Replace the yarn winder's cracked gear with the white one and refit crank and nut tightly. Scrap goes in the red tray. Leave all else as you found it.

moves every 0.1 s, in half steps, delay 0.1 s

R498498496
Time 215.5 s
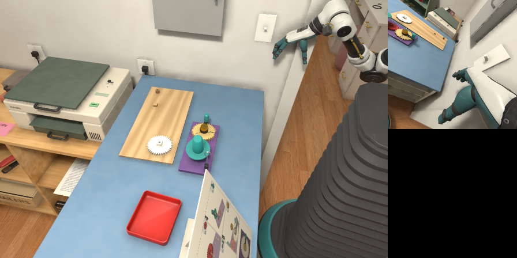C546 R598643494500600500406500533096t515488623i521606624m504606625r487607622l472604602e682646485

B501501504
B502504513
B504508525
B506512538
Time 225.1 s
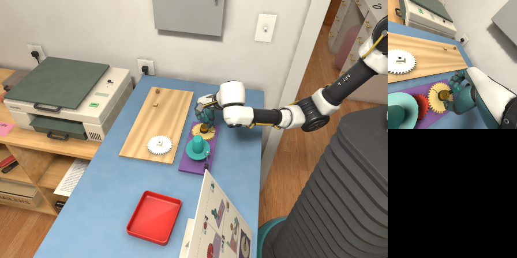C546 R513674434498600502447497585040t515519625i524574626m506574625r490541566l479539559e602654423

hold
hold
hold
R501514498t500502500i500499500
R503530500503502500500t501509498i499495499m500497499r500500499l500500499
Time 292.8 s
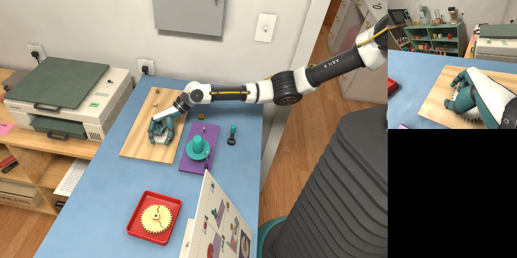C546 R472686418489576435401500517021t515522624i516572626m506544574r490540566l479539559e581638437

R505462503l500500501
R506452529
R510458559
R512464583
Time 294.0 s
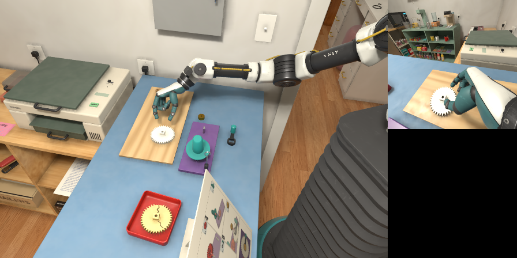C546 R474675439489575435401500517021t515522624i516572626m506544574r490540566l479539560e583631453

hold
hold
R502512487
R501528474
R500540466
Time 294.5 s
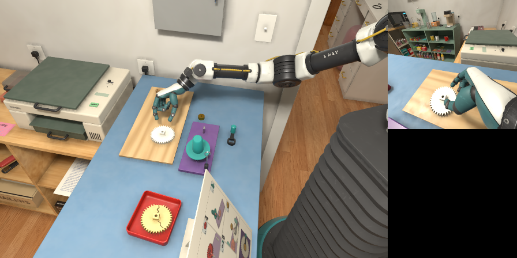C546 R474677438489575435401500517021t515522624i516572626m506544574r490540566l479539560e583631452

R497538466
R498534472502500501500
R499526480
R503512490
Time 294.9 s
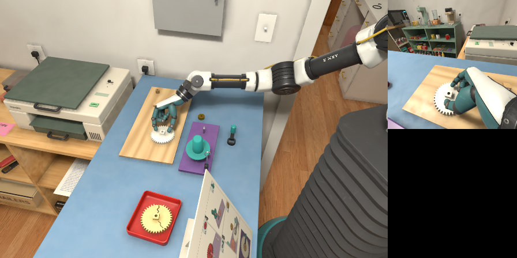C546 R473685432489576436401500517021t515522624i516572626m506544574r490540566l479539560e581634446

R502502497
hold
hold
Rt499501500
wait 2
Rt499511500i500487500
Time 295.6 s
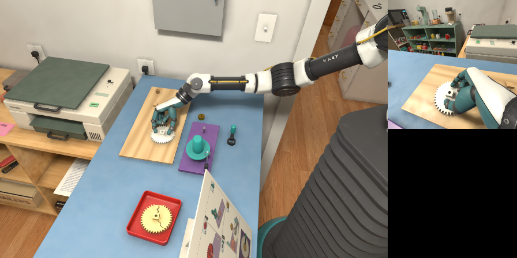C546 R473686431489576436401500517021t516522624i516572626m506544574r490540566l479539560e581634444

hold
R502490497t499511500i500487499
R504478498t499504500
R502466497t500502499i501494498l500500499
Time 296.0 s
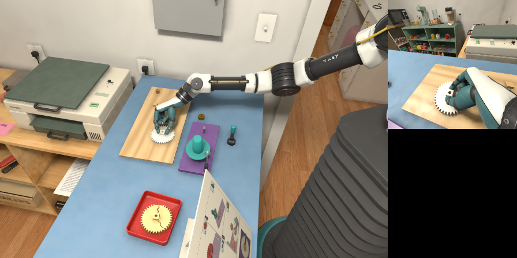C546 R473686431489576436401500517007t515531625i515561626m506544574r490540566l479539560e581634444

R503456500t502508497i502488496m500500498r500500498l500500498
R503460500t502511496i502487496m500500497r500500497l500500497
R503474500t502514496i502487496r500500497
Rt502515495i502486495m500500497r500500497l501500497
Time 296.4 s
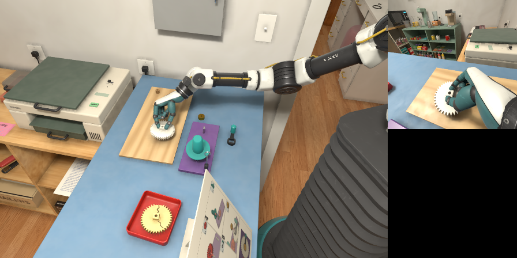C546 R473680432489576436401500517006t515530624i516559625m506544573r490540564l479540558e583634447

Rt502517495i503485494m500500497r500500497
Rr500500497l501501498
Rt502516495m500500497r500500497l500500498
Rm500500497l500500498
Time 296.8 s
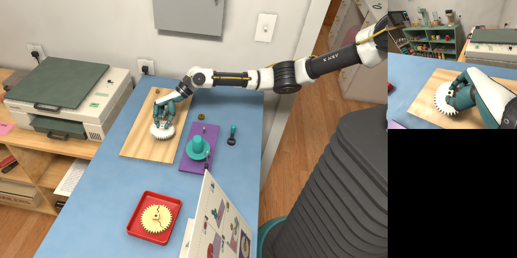C546 R473679431489576436401500517005t515531624i517558625m506544569r490540561l479540555e583634447

Rr500501497l500500498
Rm500500497l500501498
hold
R507492497500508500500m500500497r500501499l500501499
R510488497500520500500
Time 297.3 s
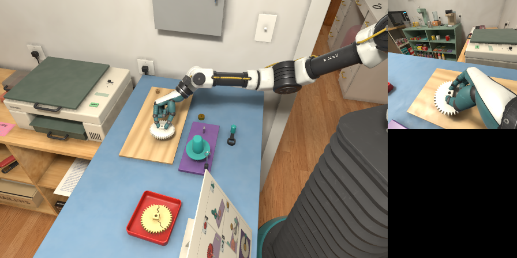C546 R473679431489576436401500517006t515531624i517558625m506544565r490541557l479541552e583634447

R518486498500532500500
R526482499500540500500t503516495m500501499r499501499l500501499
R536482498500546500500
R542482496499548502500
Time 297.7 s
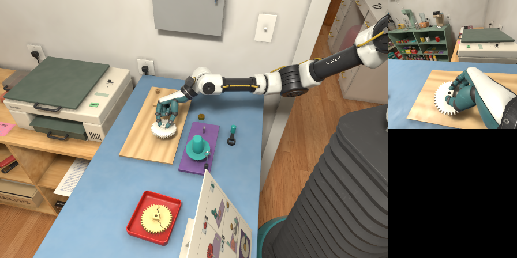C546 R476677432477576439407500536006t515531624i517558625m506545563r490542557l478541552e591639448

R552484495499550502500
R563486498499554502500
R570488498500556500500
R574490499500558500500
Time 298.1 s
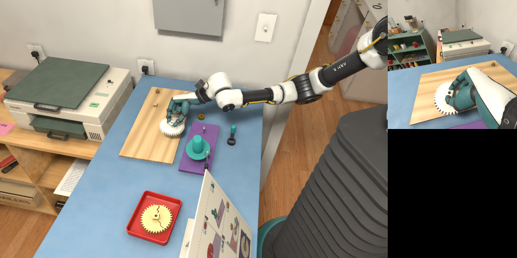C546 R483674432460576449421500562006t516531624i517558625m506545563r490542556l478542551e605647447

R574490499500558500500
R576494497498558499500
R573496498498558499500
R568496497500558500500
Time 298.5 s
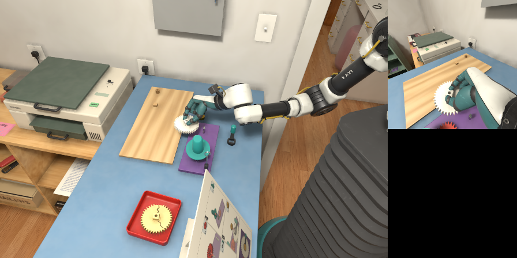C546 R499672433441575471456500590006t516531624i517558625m506545563r490542556l478542551e616653439

R560498496501558498500
R551500494500558497500
R536500494500556497500
R523502495501552498500
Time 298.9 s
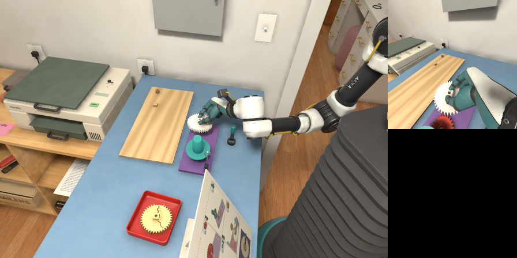C546 R511672434434575496494500600006t516531624i517558625m506545563r490542556l478542551e620658424

R513508495501538498500
R506516495500524500500
R502512497
R501504498498504499500
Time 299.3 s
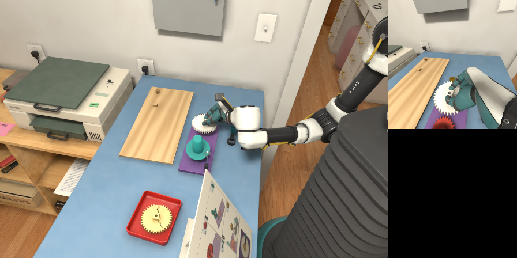C546 R515674434436575514522500598006t516531624i517558625m506545563r490542556l478542551e616658414

hold
hold
hold
Rt503517495r500501500
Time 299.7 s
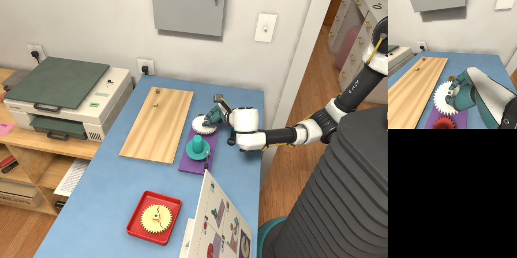C546 R515675434436576515523501597006t516531624i517558625m506545563r490542556l478542551e616658414

R501498498
hold
hold
hold
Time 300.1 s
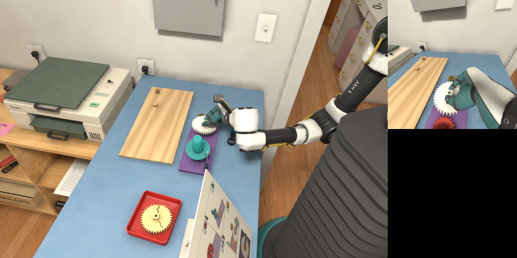C546 R515675434436576515523501597006t517531624i517559625m506545563r490543556l478542551e616658414

hold
R500496497
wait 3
R503502500500492500500
R503508500500486500500
R503514502
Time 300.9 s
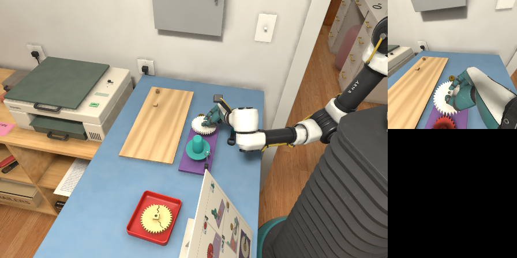C546 R514675434436576514522501598006t517531624i517559625m506545563r490543556l478542551e616658414

R503518500502496501500
R501518498
R502518497
R501510498
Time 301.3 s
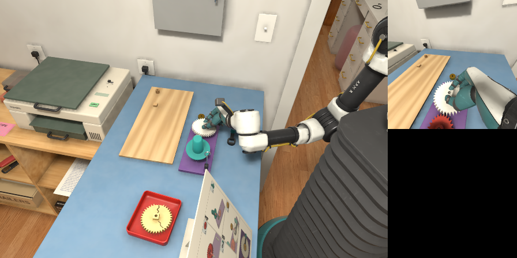C546 R515679434435575511517500599006t517531624i517559625m506545563r490543556l478542551e619658416

hold
hold
hold
R501502498
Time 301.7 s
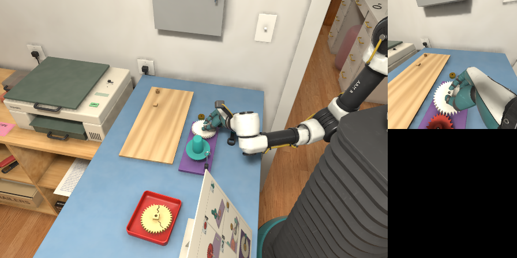C546 R515681434435575511517500599006t517531624i517559625m506545563r490543556l478542551e619658416

R501510498
R501514498
R501514498
R501512498
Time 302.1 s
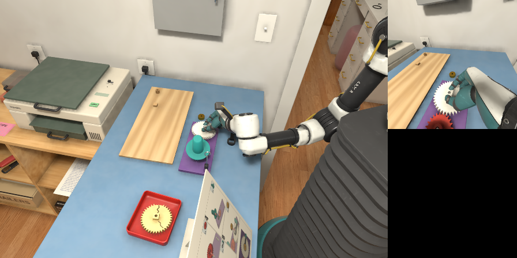C546 R515682434435575511517500599006t517531624i517559625m506545563r490543556l478542551e619658416

R501510498
hold
R502500497
hold
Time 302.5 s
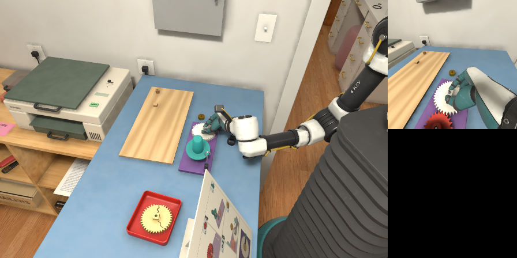C546 R515685434435575511517500599006t517531624i517559625m506545563r490543556l478542551e619658416

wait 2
Rt500508498i500492498
R501496498t499500500i500499500
Rt500498500i500502500
R501492498t500496500i500504500
R510480497t500490500i500512500m500500502r500499502l500499501
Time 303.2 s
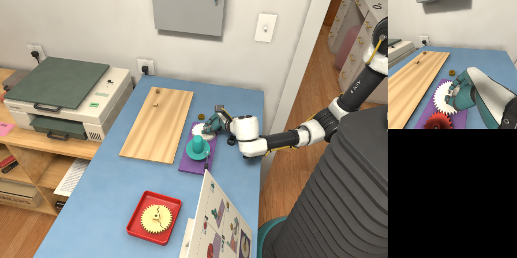C546 R515685434435575511517500599008t517530624i516560626m506545563r490543556l478542551e620658416

R518466496501498498500t499490500i499512500m500498507r500498504l501498505
R525462493507488493500t498495500i499508500m500499505r500499503l500499503
R526468491516478484500m500500506r500499506l501498505
R526482491521468478500m500500506l500499504
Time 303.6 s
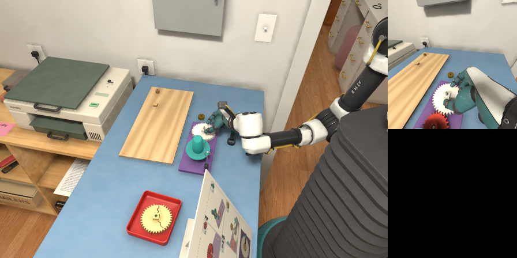C546 R518680434437577510514498599023t516521624i516572626m506544568r490541559l478540554e622659416

R524490490523462475500r500499505
R521496491523460475500m500500502r500500502
R521496491523458475500m500500501r500500502l501500501
R521496491521456473500m500500501l501500501
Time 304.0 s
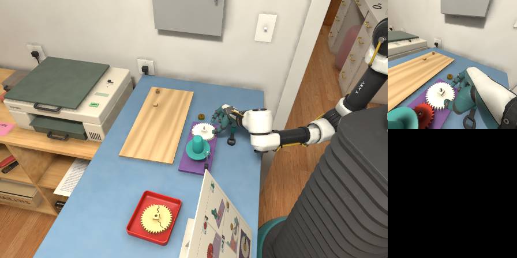C546 R523678432448585508488483598022t515521624i515573626m506544573r490540565l478539558e628659417

R521496491519456474500
R521496491516456474500
R523498489516454474500
R523498489513452475500
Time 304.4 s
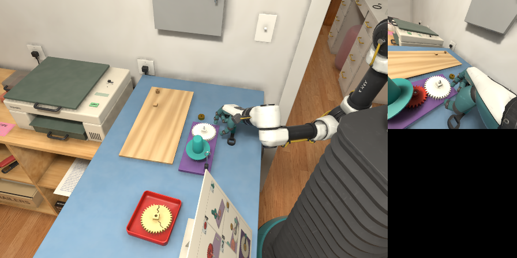C546 R528678430462592506455476586022t515521624i515573626m506544574r490540566l479539559e634659421

R520498490510452475500
R521496491510452475500
R521498491507452476500
R521498491505450476500
